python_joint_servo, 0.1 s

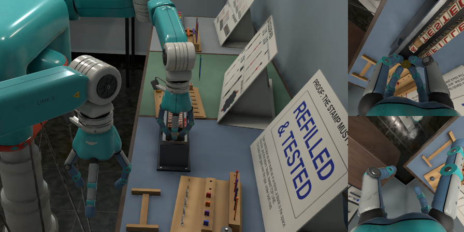R joints 66 93 -55 128 103 -89 47, 343 -360 180, 0 0 -100, 100 8 0, 57, tips 0 -35 123, 96 0 109, 0 35 123, -95 0 110. L joints 100 16 -89 72 -77 77 164, 463 -34 106, 0 0 -100, -2 100 0, 20, tips 0 16 123, 16 0 124, 0 -17 123, -17 0 123. Torso joints 454. Base. Camera 516 -965 678, -5 87 -49, 100 9 5
right.servo_j([1.153, 1.622, -0.954, 2.234, 1.795, -1.548, 0.822])
right.gripper.move(0.057)
right.move_thumb(0.000, -0.035, 0.123)
right.move_index(0.096, 0.000, 0.109)
right.move_middle(0.000, 0.035, 0.123)
right.move_ring(-0.095, 0.000, 0.110)
left.servo_j([1.743, 0.284, -1.553, 1.254, -1.348, 1.347, 2.869])
left.gripper.move(0.020)
left.move_thumb(0.000, 0.016, 0.123)
left.move_index(0.016, 0.000, 0.124)
left.move_middle(0.000, -0.017, 0.123)
left.move_ring(-0.017, 0.000, 0.123)
torso.move(0.454)
base.move(0.000, 0.000, 0.000)

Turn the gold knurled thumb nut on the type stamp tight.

right.move_ring(-0.097, 0.000, 0.107)
left.servo_j([1.728, 0.287, -1.535, 1.260, -1.369, 1.358, 2.534])
left.gripper.move(0.004)
left.move_thumb(0.000, 0.010, 0.120)
left.move_index(0.005, 0.000, 0.118)
left.move_middle(0.000, -0.007, 0.118)
left.move_ring(-0.006, 0.000, 0.118)
